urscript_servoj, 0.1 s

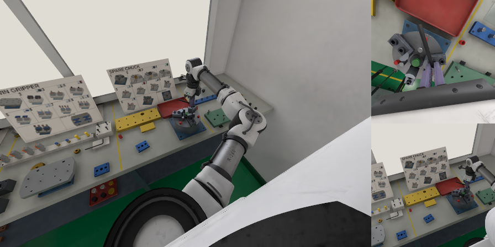R joints 71 89 -81 77 88 -98 -30, 750 -322 999, 0 0 -100, 60 -80 0, 7. Torso joints 690. Base. Head -26 49. Camera 241 -34 1479, 60 -29 -75, -44 -90 0
servoj([1.2344, 1.5585, -1.4181, 1.3523, 1.5294, -1.7168, -0.5239])
rq_move(238)
set_torso([0.690])
set_base([0.000, 0.000, 0.0000])
set_head([-0.4504, 0.8485])

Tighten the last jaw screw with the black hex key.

servoj([1.2349, 1.5671, -1.4078, 1.3536, 1.5358, -1.7288, -0.5135])
rq_move(254)
set_base([0.000, 0.000, 0.0001])
